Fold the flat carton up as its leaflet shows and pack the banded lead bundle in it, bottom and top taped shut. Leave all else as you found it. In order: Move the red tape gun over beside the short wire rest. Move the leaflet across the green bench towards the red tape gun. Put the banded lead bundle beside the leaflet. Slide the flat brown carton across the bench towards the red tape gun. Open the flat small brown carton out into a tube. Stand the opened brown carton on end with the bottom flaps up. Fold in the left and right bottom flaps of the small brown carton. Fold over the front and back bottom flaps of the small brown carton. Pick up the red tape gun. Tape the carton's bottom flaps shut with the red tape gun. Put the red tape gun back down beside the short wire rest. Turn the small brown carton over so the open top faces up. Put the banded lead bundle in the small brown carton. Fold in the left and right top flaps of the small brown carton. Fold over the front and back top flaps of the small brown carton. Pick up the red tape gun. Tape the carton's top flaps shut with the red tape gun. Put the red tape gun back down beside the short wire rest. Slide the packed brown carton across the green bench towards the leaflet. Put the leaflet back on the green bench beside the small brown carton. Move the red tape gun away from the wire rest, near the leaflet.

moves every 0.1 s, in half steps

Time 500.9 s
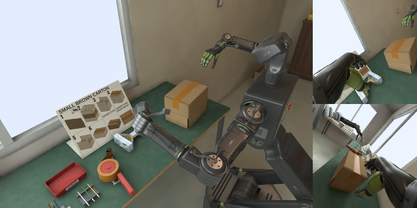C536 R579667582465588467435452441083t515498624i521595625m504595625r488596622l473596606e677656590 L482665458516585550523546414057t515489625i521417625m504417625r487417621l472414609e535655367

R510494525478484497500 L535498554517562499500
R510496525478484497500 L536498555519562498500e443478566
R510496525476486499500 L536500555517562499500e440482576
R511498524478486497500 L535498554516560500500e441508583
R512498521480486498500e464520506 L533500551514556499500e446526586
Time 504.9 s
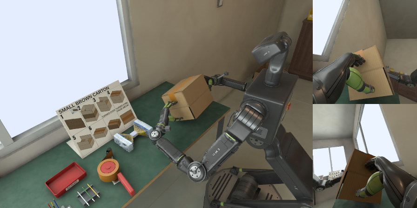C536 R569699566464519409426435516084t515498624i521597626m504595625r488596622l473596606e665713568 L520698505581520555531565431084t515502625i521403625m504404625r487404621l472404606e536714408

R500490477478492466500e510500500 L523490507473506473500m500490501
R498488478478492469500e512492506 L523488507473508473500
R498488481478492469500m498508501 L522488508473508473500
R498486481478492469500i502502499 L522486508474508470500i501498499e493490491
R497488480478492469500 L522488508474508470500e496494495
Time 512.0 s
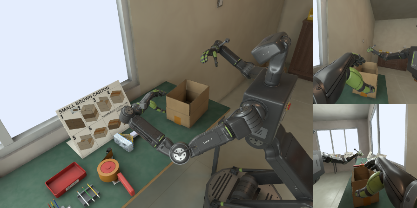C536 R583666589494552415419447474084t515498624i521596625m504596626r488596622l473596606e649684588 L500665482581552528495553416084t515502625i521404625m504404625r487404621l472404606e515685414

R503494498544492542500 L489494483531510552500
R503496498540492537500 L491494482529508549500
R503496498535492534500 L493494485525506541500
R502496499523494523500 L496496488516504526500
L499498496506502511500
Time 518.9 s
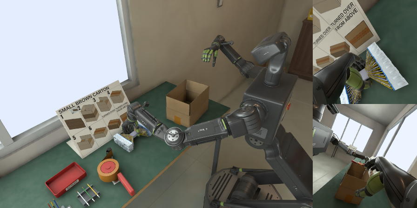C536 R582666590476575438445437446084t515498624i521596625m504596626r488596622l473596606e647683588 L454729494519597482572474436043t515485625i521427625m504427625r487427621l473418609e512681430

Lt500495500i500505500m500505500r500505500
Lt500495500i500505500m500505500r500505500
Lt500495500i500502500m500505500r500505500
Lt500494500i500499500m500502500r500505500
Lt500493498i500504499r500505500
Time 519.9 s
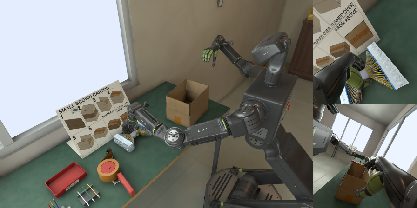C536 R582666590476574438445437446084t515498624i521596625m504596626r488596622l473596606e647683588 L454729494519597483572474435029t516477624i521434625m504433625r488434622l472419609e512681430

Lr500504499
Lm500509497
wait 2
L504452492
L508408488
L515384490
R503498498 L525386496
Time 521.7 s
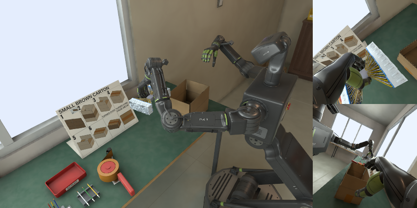C536 R582666590476575438445437446084t515498624i521596625m504596626r488596622l473596606e647683588 L485669505519597483574475438028t516476624i521433625m504433625r488435621l472421609e508655433

L588474560e506446531
L587482561500498497500e510450538
L586486560e513456548
L587490558500498500500e517460553
L586488557e519462553
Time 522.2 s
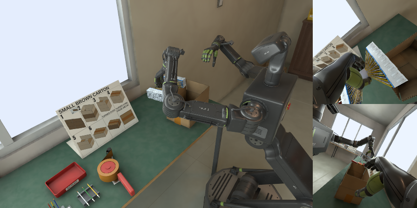C536 R582666590476574438445437446084t515498624i521596625m504596626r488596622l473596606e647683588 L509665522520597483575474439028t516476624i521433625m504433625r488435621l472421609e511642444

L586488557500498500500e524470563
L587490558502498499500e528478567
L587494558502498499500e534468565
L588494556e538464561
L584502551500498500500e541462555
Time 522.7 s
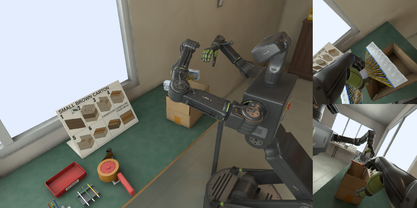C536 R582666590476574438445437446084t515498624i521596625m504596626r488596622l473596606e647683588 L533663538520597484576474440028t516476624i521433625m504433625r488435621l472421609e519633461

L555524533e525484534
L524540514
L506530501
L500508497
hold
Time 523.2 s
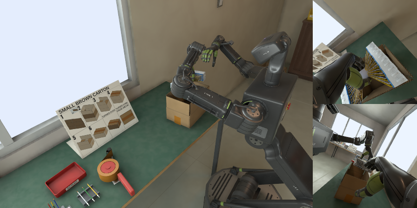C536 R582666590476574438445437446084t515498624i521596625m504596626r488596622l473596606e647683588 L540670544521597484576474441028t516476624i521433625m504433625r488435621l472421609e522633466

hold
L501520502500506500500
L501546504500510500500t499472491m501510496r500504499l500501500
L498566501500508500500
L499572498
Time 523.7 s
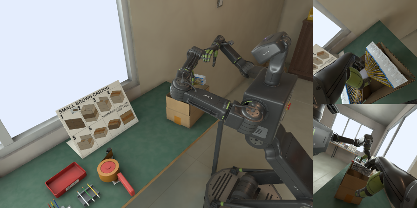C536 R582666590476574438445437446084t515498624i521596625m504596626r488596622l473596606e647683588 L540679545520597483573474437028t515476624i521433625m504433625r488434621l472421609e520638466

L500578497e490538497
L502578496e494536502
L502576496e495542504
L502574499e496542501
L502574499e499542506
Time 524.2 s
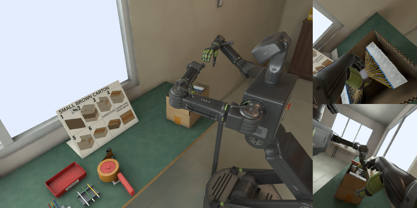C536 R582666590476574438445437446084t515498624i521596625m504596626r488596622l473596606e647683588 L540701545520597483573474437028t515476624i521433625m504433625r488434622l472421609e518649466

L500574497e498540501
L500566497e500534503
L499554498e501526502
L497548500
L497548500
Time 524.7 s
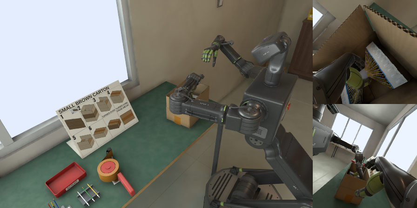C536 R582666590476574438445437446084t515498624i521596625m504596626r488596622l473596606e647683588 L540719545520597483573474437028t515476624i521433625m504433625r488434622l472421609e518658466

L499542498
L500530497
L499514496
hold
hold
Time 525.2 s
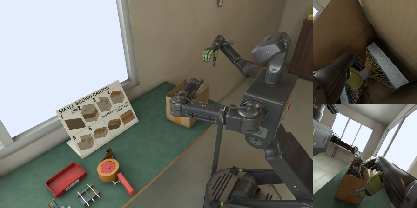C536 R582666590476574438445437446084t515498624i521596625m504596626r488596622l473596606e647683588 L540726545519597483573475437029t515477624i520434625m504434625r488435621l472421609e518662467

L500500497
L500502497t500478494i500512497m500506498r500502499l500501500
Lt500492498i500504499m500502499r500501500
Lt500501500i500499500m500499500r500499500l500499500
L500498497t500502500i500496500m500496500r500496500l500496500
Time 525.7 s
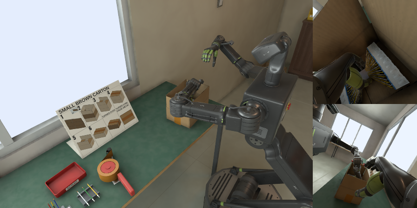C536 R582666590476574438445437446084t515498624i521596625m504596626r488596622l473596606e647683588 L540727545519597483573475437031t516479624i521433625m504434624r488435621l472422609e518663467

Lt500504499i500494500m500494500r500495500l500494500
Lt499510499i500486500m500486500r500488501l501491500
Lt499509500i500489500m500489501r500488501l501496500
Lt500504500r500490500l500501500
hold
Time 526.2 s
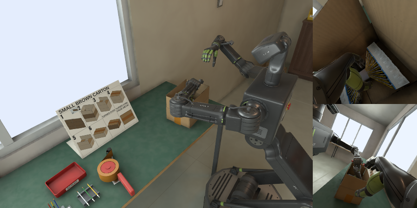C536 R582666590476574438445437446084t515498624i521596625m504596626r488596622l473596606e647683588 L540727545520597483573474437054t515489624i521420625m504420625r488421622l473415610e518663466

Lt500498500r500498500l499503500
hold
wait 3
L500492497
L502466499
L504436499501500502500
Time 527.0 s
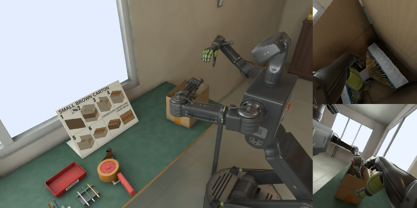C536 R582666590476574438445437446084t515498624i521596625m504596626r488596622l473596606e647683588 L540724545520597483573474437053t515487624i521419625m504420626r488419622l472418610e518661466

L503424498505498506500
L502424493509496511500e498456497
L504424489514494517500e498448494
L506428488516494518500
L505456491510496513500
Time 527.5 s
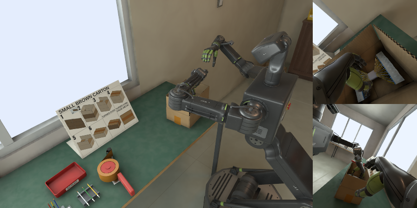C536 R582666590476574438445437446084t515498624i521596625m504596626r488596622l473596606e647683588 L541704544509599493578489438053t515487624i521419625m504420626r488419622l472418610e517650464

L502480496504498505500
hold
hold
hold
hold
Rt500490499i500510499m500510500r500508500l499507496 Lt500512500i500488500m500488500r500488500l501493499
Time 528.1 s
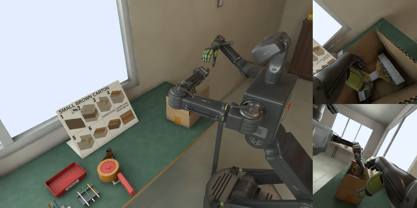C536 R582666590476574438445437446084t515498624i521596625m504596626r488596622l473596606e647683588 L541702544507600494578491439053t515487624i521419625m504420626r488419622l472418610e517648464

Lt500520501i500477500m500479501r500479500l500479493
Rr500508500 Lt500531494i500471494m500469495r500471496l499473488
Rr500504499l499505497 Lt501529490i500468485m500464484r500464484l498471481
Lt503528482i500474483m500474485l498477480
Rr500501500 Lt501519486i500483488l498486486
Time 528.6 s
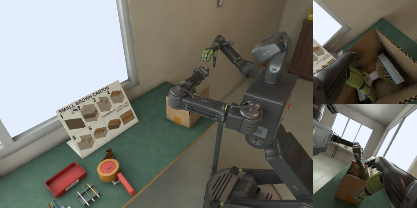C536 R582666590476574438445437446096t515488623i521606624m504606626r487606621l472601604e647683588 L541702544507600494578491438096t516525616i521378614m504378614r488377610l471382591e517648464

Lt503512490i500492493m500492494r500493494l499493492
Lt497508492m500490493
Lt496508493m500489493
Lt496508493m499490493
Lt499508493m499491494
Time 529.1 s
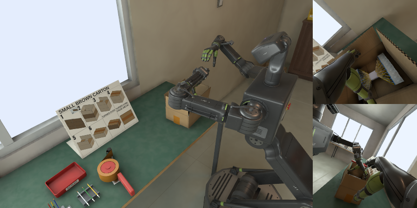C536 R582666590476574438445437446096t515488623i521606624m504606626r487607622l472601604e647683588 L541703544507600494578491439096t514533608i521370607m504372609r487370604l469375583e517649464

Lt500508493
Lt501508493m500492495
Lt501508493
Lt501508493
hold
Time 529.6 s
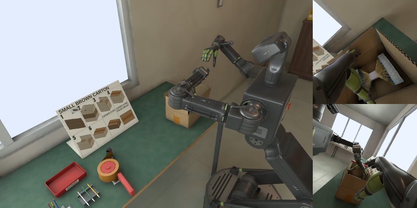C536 R582666590476574438445437446096t515488623i521606624m504606626r487607622l472601604e647683588 L541702544507600494578491439096t514536606i521370607m504370608r487370604l469375583e517648464

Lt501508494
Lt502507494
hold
hold
hold
Lm499494496
hold
Lt502507494m499494497
hold
Lm500494497
hold
hold
hold
Lt502507493m500495497
hold
hold
Lt501507494m500496497
Lt501507494
hold
hold
hold
Lm499496497
Lt500507494
hold
hold
Lm500496497
Lt500507493
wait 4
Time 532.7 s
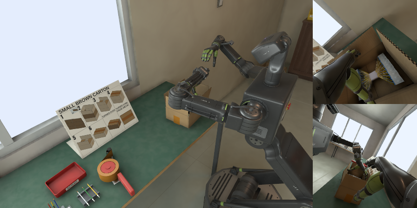C536 R582666590476574438445437446096t515488623i521606624m504606626r487607622l472601604e647683588 L541702544507600494578491439096t515537605i521370607m504370608r487370604l469375583e517648464

hold
hold
Lt500506494
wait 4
Lt500506494
hold
L500482497m500496498
L499454498
L499432498t500506494
L499428496
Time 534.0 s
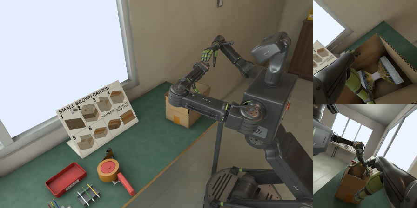C536 R582666590476574438445437446096t515488623i521606624m504606626r487607622l472601604e647683588 L541692544507600495578491439096t515537605i521370607m504368607r487370604l469375583e518645464

L499428496
L498430494t500502498m500499499
R497504492501510494500 L494430489500506500500t500500501m500502501e503462488
R493512485502526486500 L489426480503516500500t500499501m500503502
R491518482501538482500 L480442465508530501500m500503502
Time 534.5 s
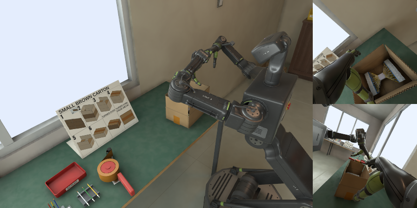C536 R581667589475576440437440451096t515488623i521606624m504606626r487607622l472601604e651685588 L539675542506600495575492434096t515537605i521370607m504368607r487370604l469375583e518635460

R487520480501542479500 L467478449511546501500
R482520481500544477500 L457506440513556500500
R484518482500542477500 L455516436516560500500
R486520483503542478500 L456516435516560500500
R488522482503542478500e553486496 L456514435514560502500
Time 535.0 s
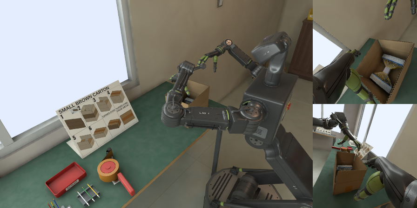C536 R577674585470584454410459484096t515488623i521606624m504606626r487607622l472601604e666687586 L528675526505600506528504404096t515536606i521370607m504369608r488370604l469375583e508646432

R488522482501542479500 L456514435514560502500
R486520483501542479500 L455514434514560502500
R485520481501542479500 L452514433514558502500
R484518482501542479500 L452516433514560502500
R484518482500542477500 L452516433514560502500
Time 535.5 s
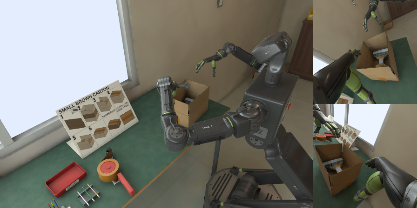C536 R573681581472590466405479521096t515488623i521606624m504606626r487607622l472601604e674682586 L515680508509598516473518405096t515536606i521370607m504369608r488370604l469375583e510659409

R485520481500542477500 L452516436512560503500
R485522481501542476500 L452528439511554501500e504518489
R485522484503542478500 L454550442508542501500
R484518487501540479500 L462562449504526502500
R486516486501536482500 L475564461501512502500
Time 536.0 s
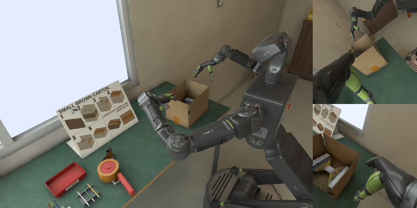C536 R569687577480595476415496553096t515488623i521606624m504606626r487607622l472601604e665681589 L504690494515597519441524423096t515536606i521370607m504369608r488370604l469375583e512665403

R491510489501524489500 L487548477
R496504495501510494500 L495522491
hold
R503498500
hold
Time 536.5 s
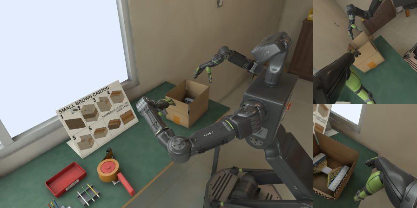C536 R568688576483596478422500562096t515488623i521606624m504606626r487607622l472601604e659681589 L502696491515597519440524424096t515536606i521370607m504369608r488370604l469375583e513668402

hold
hold
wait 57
R484522477500502500500 L513520523500502500500
R467540455500504500500 L523540545500504500500
R464530452 L527532547
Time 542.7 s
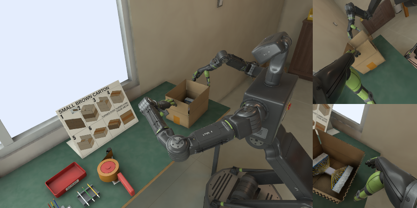C536 R563694570483596478422501563096t515488623i521606624m504606626r487607622l472601604e655684588 L505702498515597519439524425096t515536606i521370607m504369608r488370604l469375583e512670405

R468508459 L528508542
R468500459 L534498539
R465504456i501500500 L537502540e494500525
R463514453 L537514540
R461526451t501500500 L535526541i500498499
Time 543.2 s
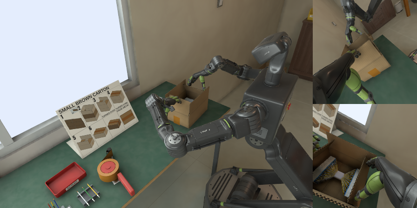C536 R554696559483596479423500564096t514488623i518607623m504606626r487607622l472601604e642687586 L513704509515597519439524425096t515536606i521371607m504374610r488370604l469375583e511672412

R461536451i504498501 L531540536m500495498
R466544453t502500500i504498501 L525552529
R472550461i504498501 L517558515m499494497
R482544474i501500500 L508552504
R508504507i499501500 L499506493
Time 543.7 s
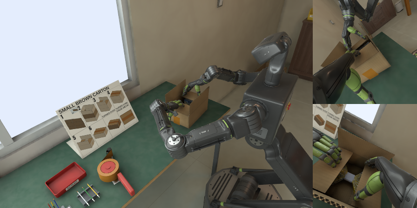C536 R547707550483596479423500563096t516488623i523605624m504607625r488608622l472601604e634694580 L517716513516597520439525425096t515536606i521369606m503366606r488370604l469375583e512678416

R534456537t499500500 L491456489m500500501
R551432551 L491428502i501502502m500502502e489462509
R557430549 L499424521
R557430546500500500500 L505426535m500502502
R557434534502500499500e541456523 L511432543498500501500
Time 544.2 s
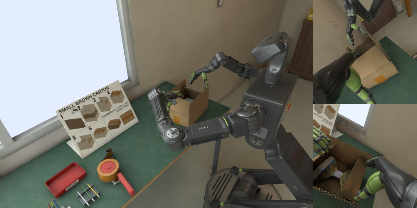C536 R558691562483596479423500563096t515488623i521606624m504606625r488607622l472601604e644685587 L516700517515597519439524425096t515536606i521370608m504368608r488370604l469375583e510671420

R558442492506500495500e514454517 L524448550495500504500i500500499
R554452449511500491500e491440517 L538466557494500505500m500501500
R543468420511500488500e470426516 L544486559492500506500
R535482409513500487500e449418510 L548502561492500509500
R530490402513500487500e433410502 L551506561492500509500
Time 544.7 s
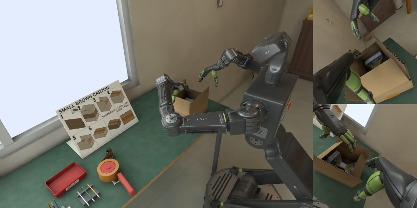C536 R572680547491599489423500564096t515488623i521606624m504606626r488607622l472601604e641668591 L527693534510599511438515423096t515536606i522371607m504370608r488370604l469375583e509665437

R528488404513498487500e421402491 L550508560490500510500
R525490403514498489500e409400475 L545524551490500510500
R517500402515500493500e401394456 L538542541490500510500
R498524407514500499500e403404442 L522560521491500507500
R481544418515500506500e406422429 L508570504492500506500
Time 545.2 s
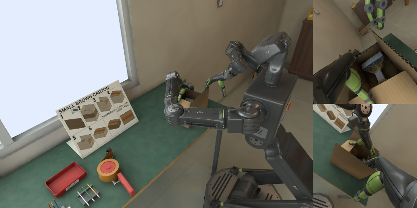C536 R576683523495600503423495563096t515488623i521606624m504606626r488607622l472602604e616641582 L535704545502600501437502423096t515537605i522370606m504369608r488370604l469375583e512664453

R470552437513500510500e421442433 L500570497t500500501
R469548458510500513500e443456441 L500562497500500503500
R471534490512500518500e468462456 L503542498i499500501
R476520514516500520500e486462470 Lt501499501m501502502
R479508525511500514500e506464488 Lt501499501m501502502
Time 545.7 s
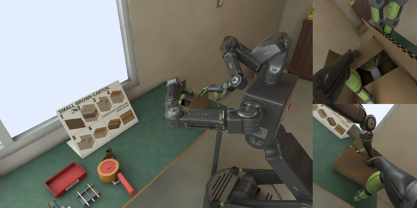C536 R568693519481597516425475561096t515488623i521606624m504606626r488607622l472602604e602628567 L535713545500600501437501422096t515537606i521370607m504368607r488370604l469375583e513668453

R477500526e519480508 Lm501503502
R473500527e522498518
R471506528e519508521
R470514529m499503499e513514520 Lm501503503
R472520530i499505498m499504499e509518518 Lm501504503
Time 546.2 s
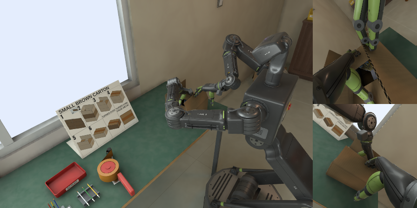C536 R561695524480597516425474561096t515488623i522602625m504603626r488606622l472602604e606627570 L535713545500600501437501422096t515537606i521370607m504368607r488370604l469375583e513669453

R476524527m499505499e507520515
R477528523i499506498m499506499e503522513 L500510497m501504503
R482524519m499507499e503520513 L496504501t502499502
R488520517i500499500m499508499e504514512 L489492506m501505504
R488518514496500495500 L489458509
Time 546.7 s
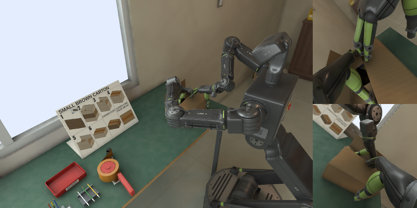C536 R555700529479596517425473561096t515488623i521608623m505604625r488606622l472602603e607631573 L534712545500600501437501422096t517537607i521370607m505368608r488370604l469375583e513668454

R490518513491500489500i500498501m498507499 L491424507t499499501m500505503
R492522509487500487500 L492400506t499500500m500501500
R497526505488500484500e511528517 L494394505t499500499m499497498e501440514
R500528503488500484500m499499501e509534518 L487402510
R503528500489502486500e506526513 L480414516501500502500
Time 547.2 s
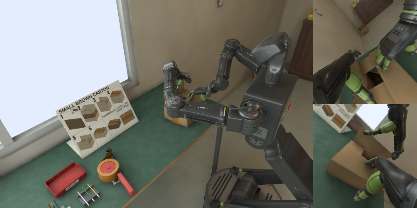C536 R553706531489599509423486562096t515487623i521606624m504613623r488606622l472602603e610636576 L531689548500600501437500422096t516536607i521370607m504370609r488370604l469375583e514655458

R503520500m499495502e503514510 L471446521509500511500m500499499
R504510499496500495500m499493502l500502499e501504502 L463480521516500520500
Rm499491502e502504503 L461496521520500525500
R506504498i501499500m499490502 L461500521521500527500
Rm500489502 L460510524521500527500
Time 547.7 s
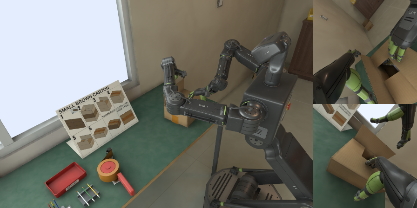C536 R553708532492599507423489563096t515487623i521606624m503612624r488606622l472604602e610637577 L519682555480597516437500422096t516536607i521370607m504369608r488370604l469375583e514651458

R506506498m500489502 L462528523520500525500
R505508496m500489503 L476544514512500516500
Ri500499501m500488503 L494552502508500507500
Ri499499501m500487503 L516536488
Ri499500500 L530520474498500501500i502502501
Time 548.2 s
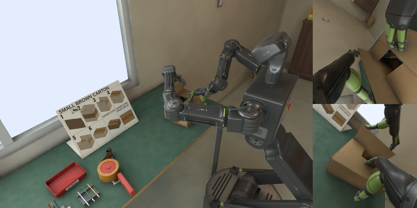C536 R553708532491599507423489563096t515488623i521605624m503611625r488606622l472604602e610637577 L515690557471592526437502422096t514536606i518367605m504369608r488370604l469375583e512657454

Rm501486503 L536518471493500498500t501501500i504504503
Rm501486502 L535518470491500495500i504505504
Ri500503499m501485502 L536522469485500491500t503501499i505506504
Rm501485502 L536526469480500485500t503500500i505506505e499502496
Rm501485502 L532534472478500479500i505506505e501506502
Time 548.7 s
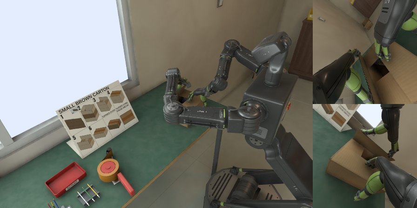C536 R553708532491599507423488563096t515488623i521606624m504607625r488606622l472604602e610637577 L525695549481597517436501423096t510536606i522371607m504369608r488370604l469375583e511659450

L527540476477498477500t506500500
L523546481474498474500t508500500i499499499
Rm500486502 L517552486475500471500t508500500
Ri500499500 L509556493481500477500t507500500i496497498m502502501
R508504497 L499552498486498486500t505499501i495497498m503503502
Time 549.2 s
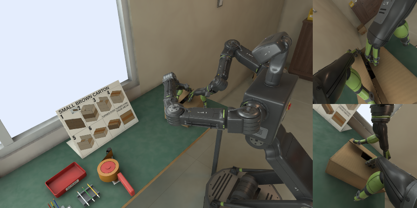C536 R553708532491599507423488563096t515488623i521604625m504606625r488606622l472604602e610637577 L531707545502600499435501424096t518537605i529371607m503368606r488370604l469375583e513664454

R515472493 L491512505492496493500i493498499m503503503
R525440496m500488502 L485464507i491500499m501504503
R534426514m499495501e553456519 L492438496t499499501i493501500
R540432535m499501501e575460527 L496434485t498499501
R544436549i500505498m500510499 L498434478t497500501i498502502m499499500
